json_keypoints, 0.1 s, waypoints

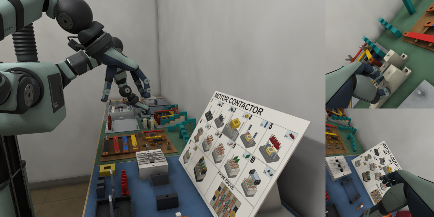R 369 -294 304, -1 0 -100, 95 30 -1, 81, tips 13 -10 103, 18 89 104, 3 90 105, -11 90 102. L 469 406 34, 0 0 -100, -100 -3 0, 13, tips 13 -26 104, 20 -51 105, 6 -51 105, -8 -34 53. Base. Camera 369 -831 394, 16 96 -23, 98 -18 -4
{"right": {"points": [369.4, -294.6, 423.8, 320.7, -309.5, 304.1, 416.7, -279.3, 303.6], "thumb": [12.5, -10.4, 103.3], "index": [17.8, 89.0, 104.3], "middle": [3.3, 89.6, 105.3], "ring": [-10.5, 89.9, 102.2]}, "left": {"points": [468.5, 406.5, 154.2, 452.2, 405.6, 34.2, 485.3, 406.5, 34.2], "thumb": [13.0, -25.7, 103.8], "index": [19.9, -51.4, 105.4], "middle": [5.8, -51.5, 105.0], "ring": [-8.1, -33.9, 53.3]}, "base": [0.0, 0.0, 0.000]}

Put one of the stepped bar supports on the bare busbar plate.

{"right": {"points": [369.0, -294.6, 423.9, 320.4, -309.3, 304.1, 416.6, -279.8, 303.7]}, "left": {"points": [466.8, 408.8, 177.7, 457.3, 408.1, 57.6, 477.6, 408.8, 57.7], "thumb": [14.8, -43.6, 97.2], "index": [18.4, -41.4, 101.9], "middle": [4.6, -41.5, 101.0], "ring": [-8.1, -33.9, 51.3]}, "base": [0.1, 0.0, 0.000]}
